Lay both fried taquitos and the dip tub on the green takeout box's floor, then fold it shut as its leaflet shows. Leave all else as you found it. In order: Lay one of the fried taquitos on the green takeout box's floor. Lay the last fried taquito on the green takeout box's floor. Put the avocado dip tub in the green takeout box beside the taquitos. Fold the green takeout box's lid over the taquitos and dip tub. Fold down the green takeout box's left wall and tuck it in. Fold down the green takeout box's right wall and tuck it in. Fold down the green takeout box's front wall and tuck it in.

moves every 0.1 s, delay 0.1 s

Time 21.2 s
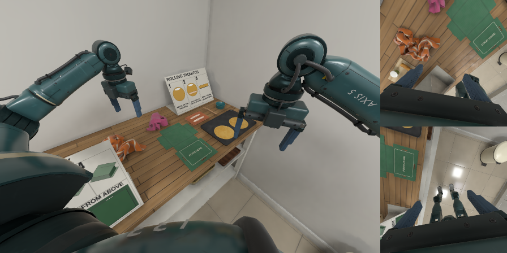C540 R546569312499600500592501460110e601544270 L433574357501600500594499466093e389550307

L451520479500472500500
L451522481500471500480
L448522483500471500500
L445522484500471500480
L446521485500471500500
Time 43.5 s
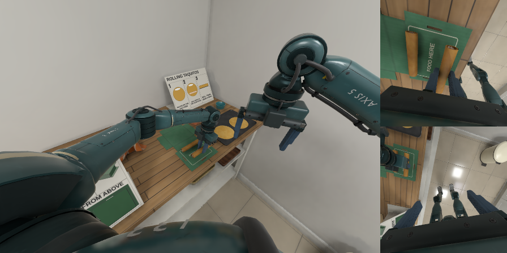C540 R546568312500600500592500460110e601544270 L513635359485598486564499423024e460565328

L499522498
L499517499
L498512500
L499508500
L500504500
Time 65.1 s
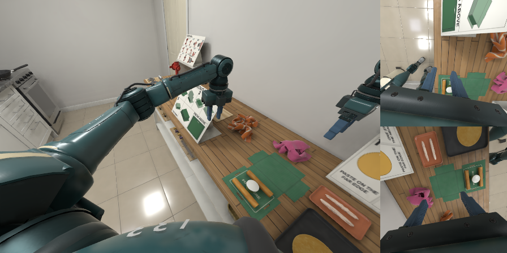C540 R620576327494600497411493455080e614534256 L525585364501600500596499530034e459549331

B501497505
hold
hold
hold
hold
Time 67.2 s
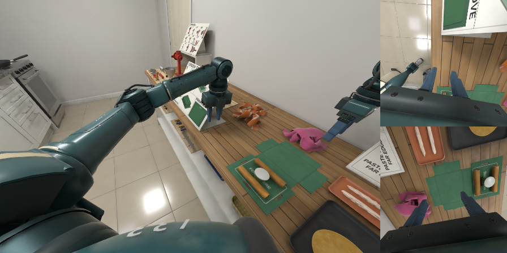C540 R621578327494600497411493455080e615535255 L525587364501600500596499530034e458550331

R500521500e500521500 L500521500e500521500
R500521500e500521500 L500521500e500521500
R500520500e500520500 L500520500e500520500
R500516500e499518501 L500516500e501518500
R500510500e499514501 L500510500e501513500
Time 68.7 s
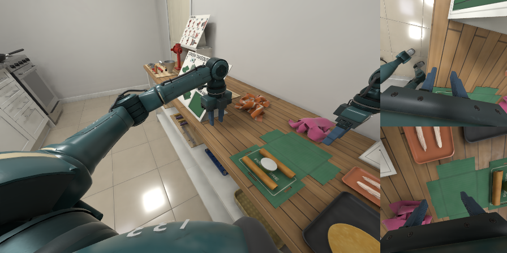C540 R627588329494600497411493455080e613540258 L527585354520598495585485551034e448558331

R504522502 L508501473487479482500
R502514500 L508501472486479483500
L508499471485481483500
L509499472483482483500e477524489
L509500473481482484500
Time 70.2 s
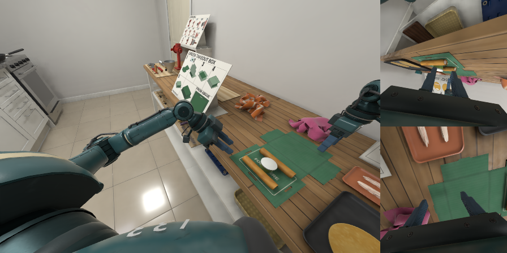C540 R629595329494600497411493456080e612542259 L535589325577560480526500597034e426585317

R502513501 L518522496
R502516501 L521525494500501500500
R502515500 L518520496
R501513500 L512516497
R501511501 L508513498
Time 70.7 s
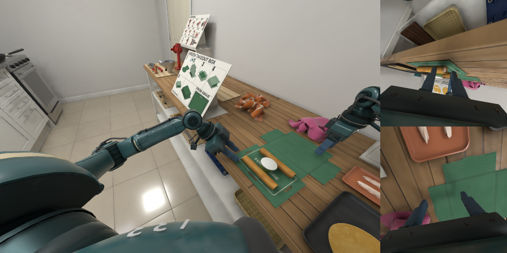C540 R629601330494600497411493456080e612546260 L543599323577560479526500596034e433590315

R500508501 L506511499
R498506500 L504509500
R496504499 L501509500
R495503497
R494503497500500500500
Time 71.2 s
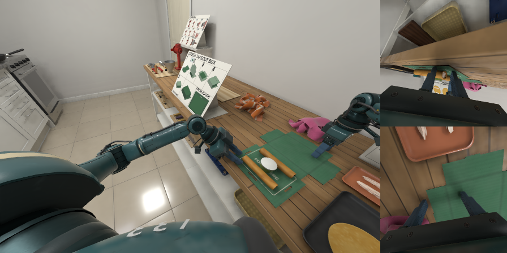C540 R629604330495600497410494456081e613547259 L546602323578559479526499596034e434591314

R494502497
R495501498
R496499499500500502500
R497495499502500503500
R497492500505500504500
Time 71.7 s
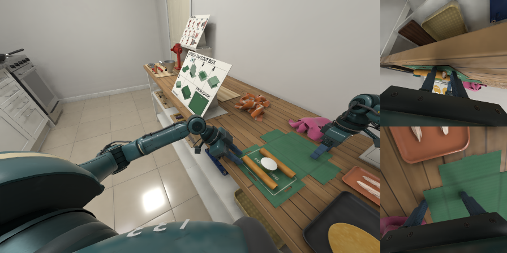C540 R627604329495600498410495456082e615547256 L546602323578558479526499596034e434591314

R497489501510499507500
R497487501514499509500
R497482500517500509500
R495478500517500509500
R494474499513499507500
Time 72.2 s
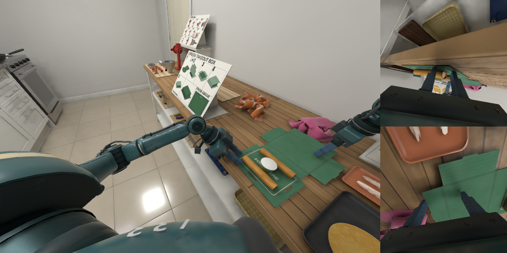C540 R627597328484596521411495455081e623547242 L546602323578559479526499596034e434591314

R493470497508499505500
R490465495504499503500
R488461492
R484459490500500501500
R480459488
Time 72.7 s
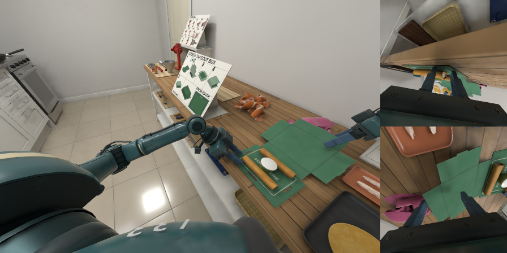C540 R623581326478593531412495453080e625544236 L546602323578558479526499596034e434591314

R474461487e502484492
R469463486e502483492
R464466484
R461469482500500500488
R461476481
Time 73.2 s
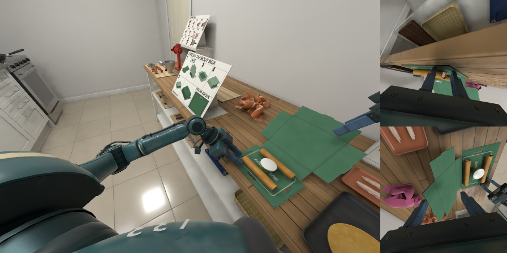C540 R606560318478592531411495454080e627535231 L546602323578559479526499596034e434591314

R462481482499499501476
R462488483
R463494485499500499481
R466502485496502493500
R470509486493503486484
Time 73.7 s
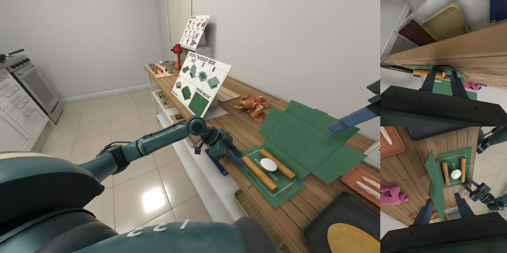C540 R586552308480593530411496454044e626532231 L546602323578559479526499596034e434591314

R478514489490503481500
R486516493489503479485
R492516497490502480500e483482528
R496514500491501483485e484478520
R500508501495501488500e488481511
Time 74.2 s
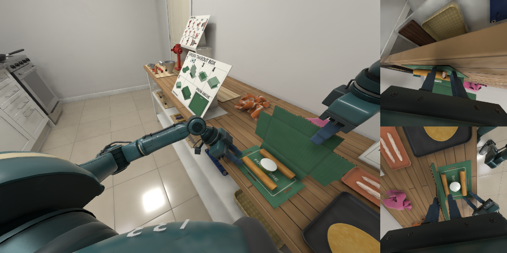C540 R577558304512598516411518458021e621525243 L546602323578558479526499596034e434591314

R502503502499500493488e494487503
R503501502
R503500502
hold
R501501501
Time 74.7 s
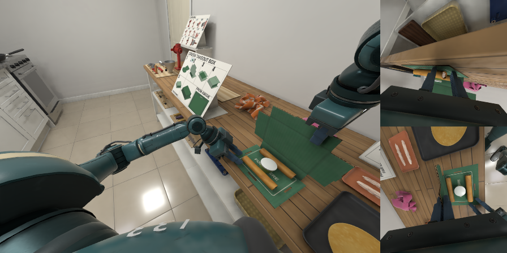C540 R578560304524596512413527458003e617519246 L546602323578559479526499596034e434591314

hold
hold
R498502499501500499500
R494504497e498493499
R489508494502499497500e496488499
R484512492502499496500e494490504
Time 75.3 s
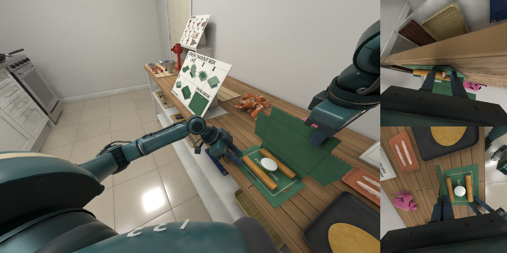C540 R576560303526596513414529458002e616516246 L546602323578559479526499596034e434591314

R480518489503499494500
R479524488503499493500
R480529488503499493500
R483532489503500493500
R485534491503500493500
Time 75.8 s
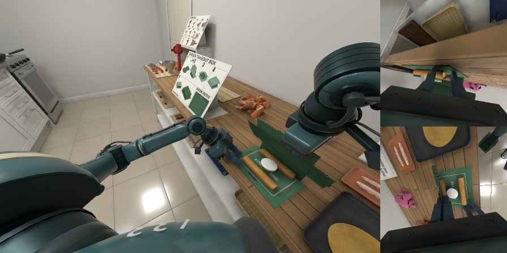C540 R565569298538590520419543461002e610514254 L546602323578558479526499596034e434591314

R487533492502499493500
R490532494501499496500
R493529495
R495523496
R498516497 L498508500
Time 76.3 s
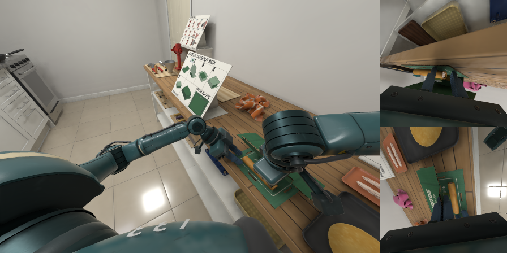C540 R558583295546586524423552463002e604519264 L546602323578558479526499596034e434591314

R499510498 L495503502
L489496504
L476487510
L466479517502501502500
L471477525510507509500
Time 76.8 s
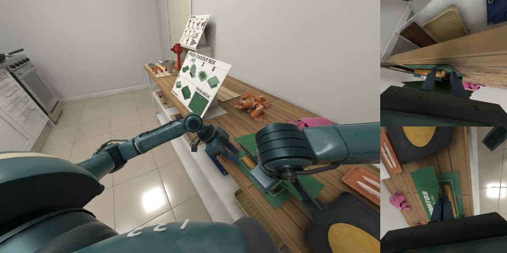C540 R557586294545586524423551462002e603520264 L538598326577560479526499596034e427587315

L485477530519514517508
L501479532523519522500
L512482531523522524515
L520484527521523525500
L524486522518524526511
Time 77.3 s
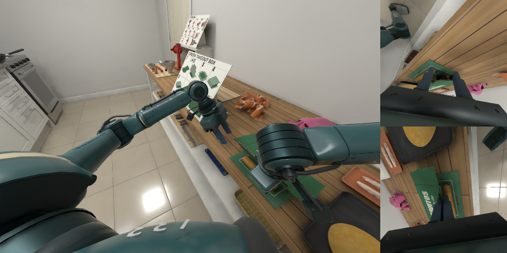C540 R557586294545586524423551462002e603520264 L536587341547587486557482580052e448566329

L528491514516526526500
L532496506513525525510
L534502497509519519500
L533505492505511512500
L521506493503505505500
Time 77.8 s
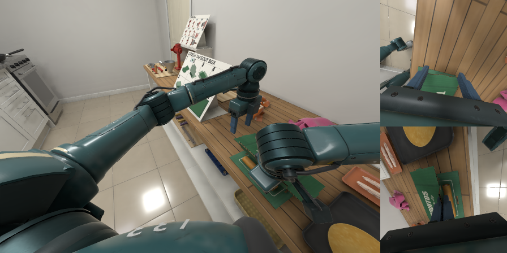C540 R557586294545586524423551462002e603520264 L550584345506600497587496549070e477549326

L508503497
hold
hold
hold
hold
L501501500
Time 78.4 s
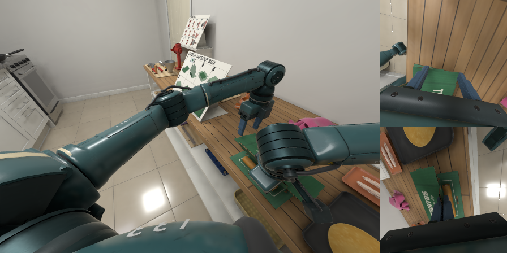C540 R558586294545586524423551462002e603520264 L556585343502600499589499545070e485547323

hold
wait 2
L501506500
L502512498499501500500
L502517497
L502518496
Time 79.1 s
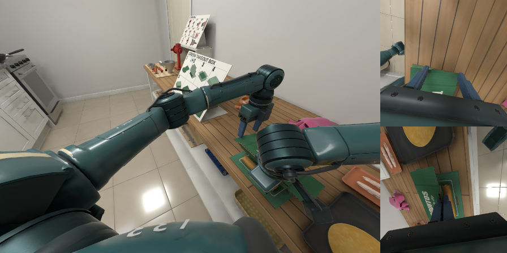C540 R558586294545586524423551462002e603520264 L556590343502600498590499544071e485549322

L504519493
L507518490
L509514488e504504498
Re499497499 L509510487e504503498
L508506487
